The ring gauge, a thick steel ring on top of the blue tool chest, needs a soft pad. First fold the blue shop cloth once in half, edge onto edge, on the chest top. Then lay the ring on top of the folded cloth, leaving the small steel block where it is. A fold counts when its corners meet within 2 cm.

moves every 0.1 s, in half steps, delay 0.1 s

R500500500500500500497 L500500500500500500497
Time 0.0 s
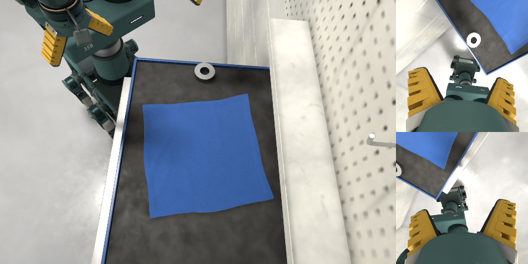C565 R447616352500600500427500432087e377559397 L518616398500600500427500432087e488562477

R507508487499502499500 L493508490500502500500
R516520469496508499491 L481520479500508500491
R527534443494514497500 L468536461500514500500
R538546423491516495494 L456548447500518500494
R543552411489518495500 L451556442500520500500
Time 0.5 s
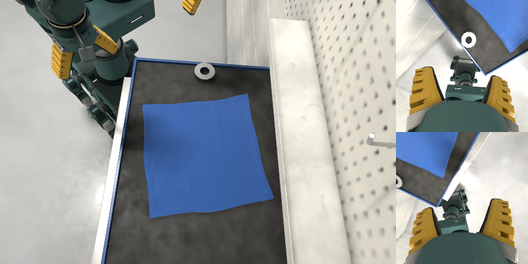C565 R453623341502600496421499438074e384561391 L511623391500600500421499439074e488563471

R545556410489520495493 L449556440500520500493
R546556409489522495500 L449556440500520500500
R545554410487522493493 L449554440500520500493
R545554410487520493500 L449554440500520500500
R543554409487520493493 L448554442500520500493
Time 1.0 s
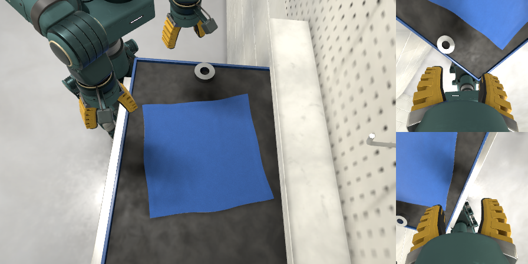C565 R465637318505599485411497454062e399571377 L498638375500600501411500454062e487569456

R543556409489520495500 L449554440497520500500
R546556409486520495492 L448556439499522501492
R546556409486520495500 L449556440500520500500
R548554410487520493493 L449556440500520500493
R543552411489520495500 L449554440499520499500
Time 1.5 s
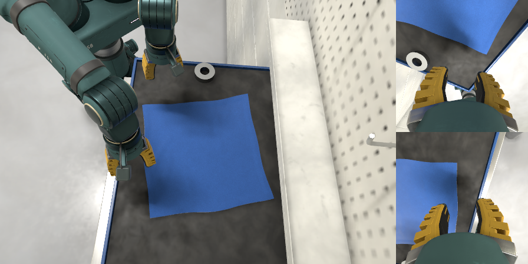C565 R477652294506597474404498471044e416589365 L485652359500600501404500471044e484578440

R545552410487522493496 L449554440499520499496
R538546423489518495500 L457546450499518501500
R530536440490514496500 L467536462499514501500
R519518466 L481520479
R507506487
